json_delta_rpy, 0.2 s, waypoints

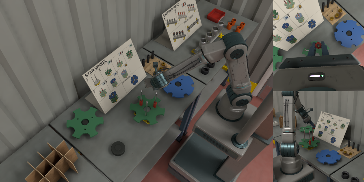R 482 236 235, 48 -34 -80, -58 -81 0, 19. Base. Camera -12 969 1308, 38 -47 -80, -76 -65 1

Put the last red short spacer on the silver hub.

{"arm": {"position": {"x": -45.6, "y": 89.4, "z": 14.0}, "rotation": {"roll": 0.0, "pitch": 0.1, "yaw": 0.3}, "grip": 0.00}, "base": {"forward": 0.1, "left": 0.0, "turn_left": 0.0}}
